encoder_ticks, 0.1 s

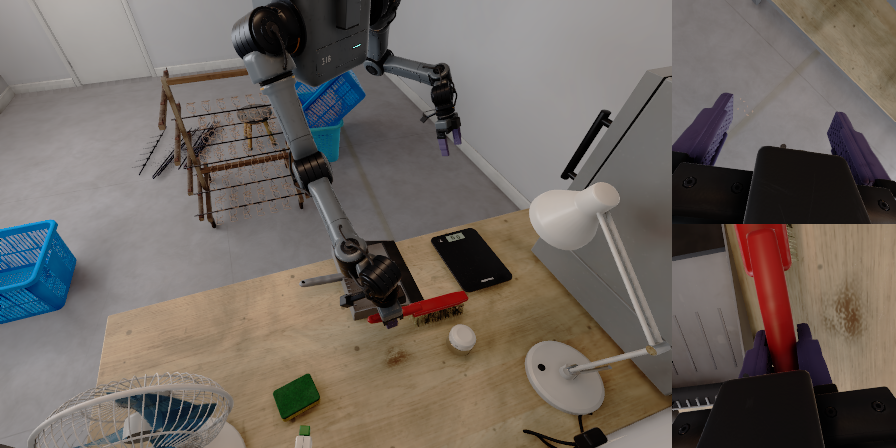R joints 26 2 32 67 -25 -90 -62, 562 -383 70, 12 18 -98, 84 -55 0, 26. L joints -28 29 17 121 -58 -53 65, 347 368 102, 43 0 -90, 0 -100 0, 94. Torso joints 643. Base. Camera 723 -775 851, -44 52 -73, 76 65 0
2346,2070,2415,2812,1761,1026,1342,26,1730,2381,2236,3425,1391,1446,2793,94,643,0,0,2048

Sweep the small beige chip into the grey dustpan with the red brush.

2330,2030,2409,2903,1786,980,1398,1,1729,2381,2236,3425,1391,1447,2792,94,643,0,0,2048
